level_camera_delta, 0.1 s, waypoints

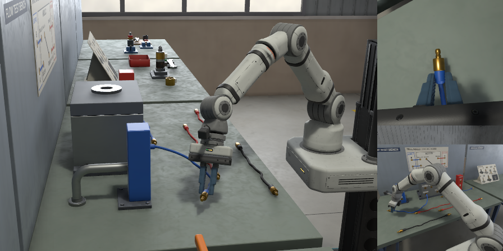R 56 577 1207, -11 90 -42, -96 0 26, 15. Camera 630, 0 31 95, 100 -1 0

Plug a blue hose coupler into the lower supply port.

R490496510500519500485
